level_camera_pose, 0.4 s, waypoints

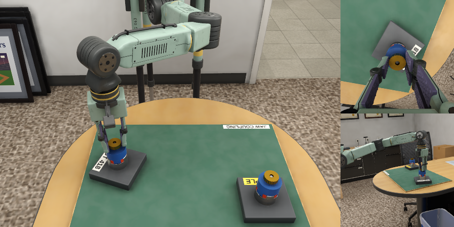R -150 552 554, 0 100 0, -98 0 -22, 33. Base. Camera 674, -1 64 77, 100 1 0
R462638389500600500402500478033 B500500500

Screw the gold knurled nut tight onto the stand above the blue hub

R462638389500600500413500549048
